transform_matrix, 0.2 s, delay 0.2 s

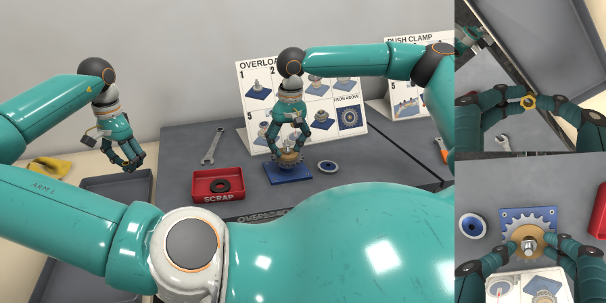R 484 -43 84, 0 0 -100, 0 100 0, 37, tips 0 -28 145, 12 27 147, -12 27 147. L 462 383 112, 0 0 -100, 62 79 0, 10, tips 0 14 129, 12 -13 131, -12 -13 131. Base. Camera -152 200 515, 83 -10 -54, -16 -98 -7
right matrix: -1.000 0.003 0.000 0.484 0.003 1.000 0.002 -0.043 0.000 0.002 -1.000 0.084; gripper: 0.037; thumb: 0.000 -0.028 0.145; index: 0.012 0.027 0.147; middle: -0.012 0.027 0.147
left matrix: -0.788 0.616 -0.003 0.462 0.616 0.788 -0.001 0.383 0.002 -0.003 -1.000 0.112; gripper: 0.010; thumb: 0.000 0.014 0.129; index: 0.012 -0.013 0.131; middle: -0.012 -0.013 0.131
base: 0.000 0.000 0.000

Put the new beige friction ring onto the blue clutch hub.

right matrix: -1.000 0.005 0.002 0.482 0.005 1.000 0.002 -0.050 -0.002 0.002 -1.000 0.117; gripper: 0.044; thumb: 0.000 -0.032 0.145; index: 0.012 0.030 0.147; middle: -0.012 0.030 0.147
left matrix: -0.788 0.616 -0.003 0.462 0.616 0.788 -0.001 0.383 0.001 -0.003 -1.000 0.113; gripper: 0.000; thumb: 0.000 0.011 0.127; index: 0.012 -0.012 0.130; middle: -0.012 -0.010 0.128
